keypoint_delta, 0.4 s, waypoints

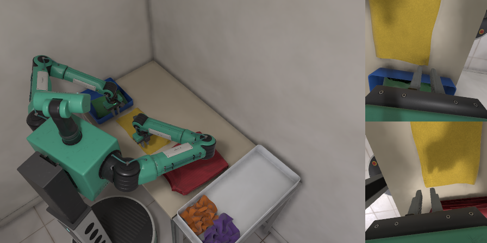R -219 1449 964, 0 100 0, 77 0 64, 19. L -418 1450 1197, 0 100 0, -77 0 -64, 20. Base. Camera 1543, 0 79 61, 100 0 0

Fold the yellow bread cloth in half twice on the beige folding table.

R500500500500500500500500499 L499500501500500499500500499 B500500500
